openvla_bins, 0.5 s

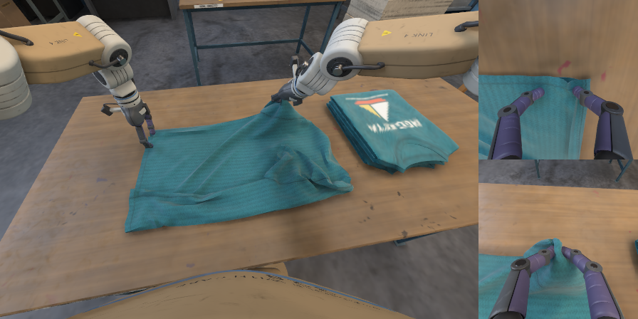R 149 -207 619, -11 -10 99, 99 -13 9, 2, tips 0 -10 147, 0 9 147. L -304 -75 617, 0 58 81, -16 -80 58, 45, tips 0 32 146, 0 -31 146. Base. Head 0 54. Camera 481, 0 -58 -81

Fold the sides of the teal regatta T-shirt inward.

128 128 128 128 128 128 0 128 128 128 128 128 128 128 120 121 128 128 128 93 128 128 128 128 128 128 128 128 128 128 128
